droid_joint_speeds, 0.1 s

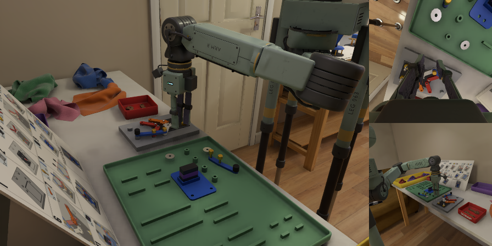R joints -29 98 76 121 76 97 -11, 567 -216 76, 0 -1 -100, 99 13 0, 28. Torso joints 589. Camera 1118 265 436, -68 -57 -45, -64 76 1

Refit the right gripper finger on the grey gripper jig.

[-0.65, -0.12, -0.11, 0.26, 0.01, 0.10, 0.81, 0.76, 0.007]
